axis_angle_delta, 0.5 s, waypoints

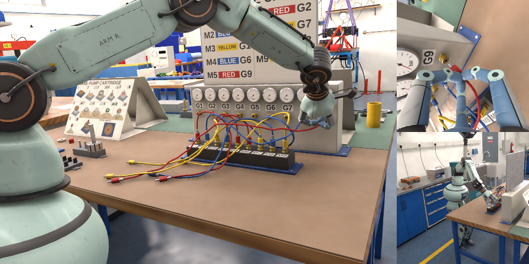R 672 -361 923, 65 11 -75, -76 11 -64, 3, tips 0 -9 131, 9 1 135, -10 1 135. Base. Camera -315 -592 1179, 80 55 -25, 55 -83 -9

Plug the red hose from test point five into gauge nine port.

position: 0.5 0.1 0.2; rotation: 0.03 0.85 0.53 2.4; gripper: 0.0; thumb: 0.0 0.1 0.0; index: -1.2 -0.3 -0.8; middle: 1.2 -0.3 -0.8
